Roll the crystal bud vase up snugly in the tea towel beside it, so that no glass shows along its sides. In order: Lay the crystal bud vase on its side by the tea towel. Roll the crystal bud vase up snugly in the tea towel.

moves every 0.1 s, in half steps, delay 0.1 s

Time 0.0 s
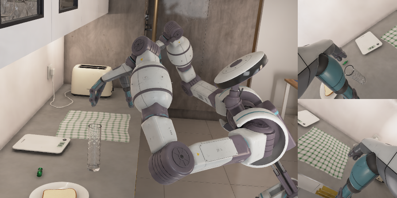C517 R513611754500600500400500504119t521487652i530630654m506630655e583642814 L477614603500600500600500496119t521514652i530370654m506370654e531636522

hold
L500500496504498502500
L501500490508498503500e520502476
L500502482515496505500e529506467
L500502476517494504500
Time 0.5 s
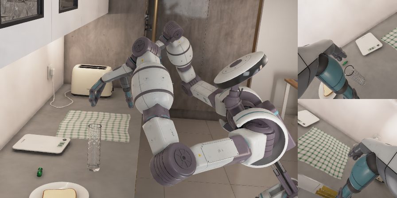C517 R513611755500600500400500504119t521487652i530630654m506630655e583642814 L477614602499600503600501497119t521514652i530370654m506370654e533636520

L500504476521494504500
L502506476521494504500
L501508474523494506500
L499510472523492508500
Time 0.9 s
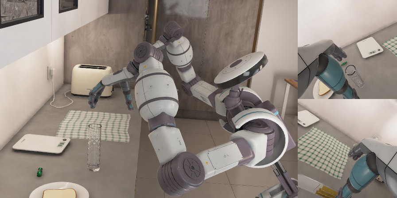C517 R513611754500600500400500504119t521487652i530630654m506630655e583642814 L477614598495598517600505502119t521514652i530370654m506370654e539640513

L499512470525492508500
L501514470527492507500
L501516472529492507500
L499520472529492507500
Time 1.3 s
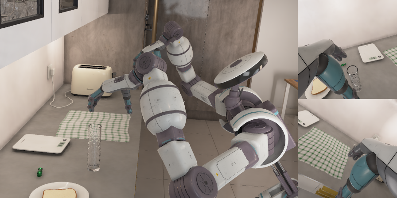C517 R513611754500600500400500504119t521487652i530630654m506630655e583642814 L477617593488593534599509509119t521514652i530370654m506370654e548648505

L499522472529490507500
L499524472529490507500e576532456
L499524474531490507500
L500526476531492509500
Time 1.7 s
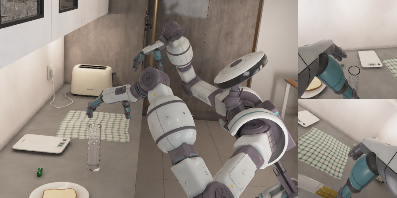C517 R513610754500600500400500504119t521487652i530630654m506630655e583642814 L476621588481584551598512517119t521514652i530370654m506370654e562656496

L500530478531492509500
L500530480533490509500
L498530482533490509500
L499530486531490509500
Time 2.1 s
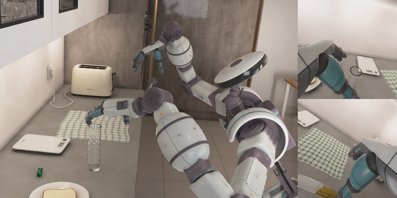C517 R513611754500600500400500504119t521487652i530630654m506630655e583642814 L475626584472569567596513527119t521514652i530370654m506370654e579660488

L499528488529490507500e582484472
L501526490527492507500
L501524492525492506500
L501524494521494506500e551482487
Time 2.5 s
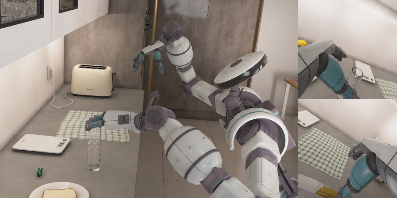C517 R513611754500600500400500504119t521487652i530630654m506630655e583642814 L475631582465553577593512535119t521514652i530370654m506370654e596658482

L500524496519494506500e536504494
L498524498519494504500e518540502
L498524496521494504500e509574511
L497534494523494506500
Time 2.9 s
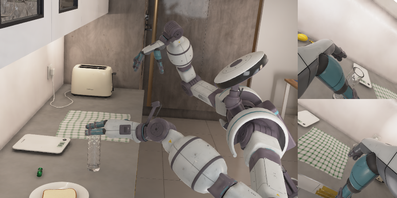C517 R513610754500600500400500504119t521487652i530630654m506630655e583642814 L475635582460541582591510540119t521514652i530370654m506370654e604658481

L495542494527492507500
L495546494529490509500
L496546496529490507500
L496546498525492506500
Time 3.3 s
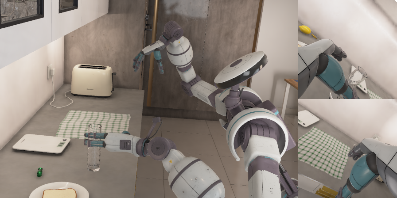C517 R513611754500600500400500504119t521487652i530630654m506630655e583642814 L474642580453522585588506547119t521514652i530370654m506370654e606683487

L496546500521494506500
L494544503519494506500
L492542505517494504500
L491542509512496503500
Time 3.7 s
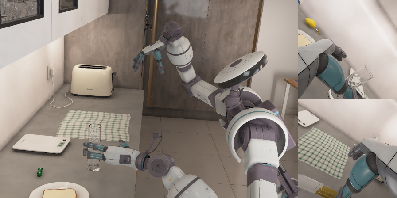C517 R513610754500600500400500504119t521487652i530630654m506630655e583642814 L473651580448508585586502552119t521514652i530370654m506370654e609705498

L489540515510498503500
L490536519508498503500
L490532519506498501500
L493520513
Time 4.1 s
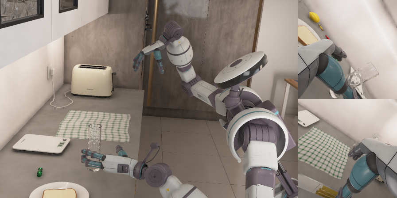C517 R513610754500600500400500504119t521487652i530630654m506630655e583642814 L470658583447501585585500553119t521514652i530370654m506370654e609718507

hold
hold
hold
L496502504t500497501i500503501m500503500
L493504511t500498500i500501500m500501500
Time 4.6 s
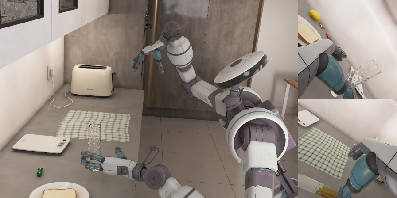C517 R513610754500600500400500504119t521487652i530630654m506630655e583642814 L470660585446500584584500554119t521513652i530370654m506370654e609721510

L488506517t500492502i500505501m500503500e481512514
L484506524t500499500i500503500m500503500e476516519
L481506528t500497500i500505500m500506500e470518525
L481504532t500495500i500506500m500508500e469520527
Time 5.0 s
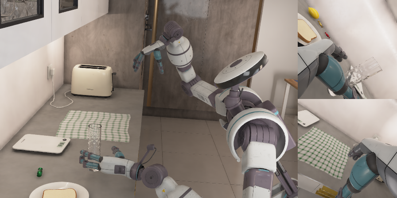C517 R513611754500600500400500504119t521487652i530630654m506630655e583642814 L467661588447500584584500553113t522508653i530376655m506374654e606724513

L481504532t500491500i500509500m500510500e469518527
L483504528t500490500i500510500m500510500e472516525
L486502520t500490500i500510500m500510500e480512520
L491502515t500495500i500505500m500505500e485510514
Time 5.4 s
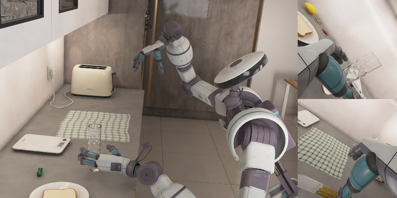C517 R513611754500600500400500504119t521487652i530630654m506630655e583642814 L463662595447500585585500553091t522498653i530388655m506386654e599727518

Lt500495500i500504500m500505500e493506507
L498500502t500496500i500503500m500501500
Lt500489500i500507500m500503500
L500502500t500499500i500502500
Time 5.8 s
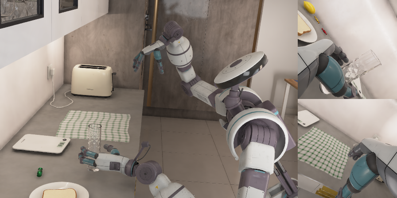C517 R513610754500600500400500504119t521487652i530630654m506630655e583642814 L462662596446500584584500554079t522491653i530393655m506391654e597728520

Lt500498500i500502500m500505500
Lt500498500i500502500m500501500
Lt500491500i500506500m500502500
Lt500499500i500501500m500502500
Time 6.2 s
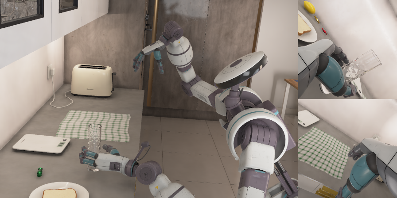C517 R513611754500600500400500504119t521487652i530630654m506630655e583642814 L463662596446500584584500554070t522486653i530397655m506395654e597729520

hold
Lt499500500i500501500m500503500
Lt499500500i500501500m499500500
Lt500495500i500504500m500501500
Lt500499500i500501500m500501500
Lt500498500i500501500
Lt500501500m500503500
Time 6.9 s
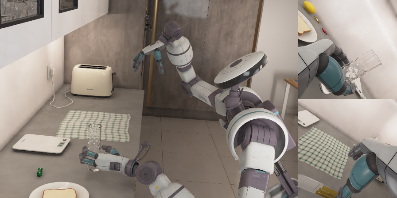C517 R513611754500600500400500504119t521487652i530630654m506630655e583642814 L463662596446500584584500554063t521483653i530401655m506398655e597729520

Lt500498500i500503500m500503500
Lt500501500i501500500m500501500
Lt500495500i500503500m500501500
Lt500499500i500501500m500502500
Lt500498500i500502500m500501500
Lt500492499i500506499m500504499
Lt500498500i500503500m500503500
Li500500501m500501500
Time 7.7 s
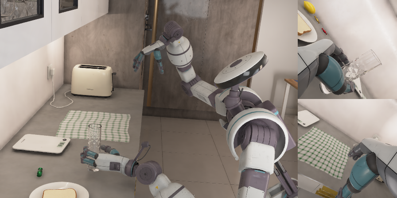C517 R513611754500600500400500504119t521487652i530630654m506630655e583642814 L463662596446500584584500554051t521476653i530407654m506403654e597729520

Lt500497500i500502500m500501500
Lt501490499i500508499m500504500
Lt501487498i500510498m500505499
Lt501483497i500512498m500506499
Lm500504499
Lt501483497i500514498m500506499
Lt501482496
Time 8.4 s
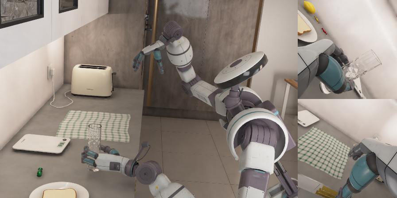C517 R513611754500600500400500504119t521487652i530630654m506630655e583642814 L463662596446500584584500554045t522473653i530408654m506407654e597729520

hold
hold
R500496500 L500496500
R502486500e502486500 L502484500e498506522
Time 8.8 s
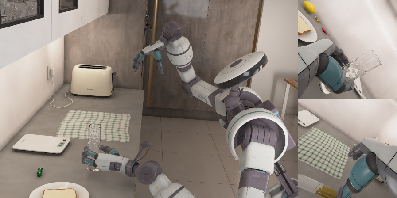C517 R513610754500600500400500504119t521487652i530630654m506630655e583642814 L463662596446500584584500554045t522473653i530409655m506408654e597729520

R502470500e504472500 L502468500500500502500e496504541
R504456500e504460498 L502452500e494492545
R504448500500500502500e500454496 L502444500e490482539
R502442500e495450494 L502438500e486476536
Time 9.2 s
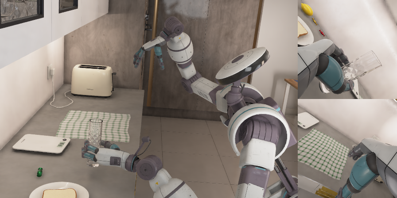C517 R513603754500600500400500504119t521487652i530630654m506630655e583637814 L463655596447500584584500553045t520473653i530409655m506408654e597729526

R500448500e500452496 L500446500e489472529
R500456500e504454498 L500454500t504482496i499513497e494470523
R500458500e506458499 L500458502e496470521
R502456500e504458498 L502454502e496470521
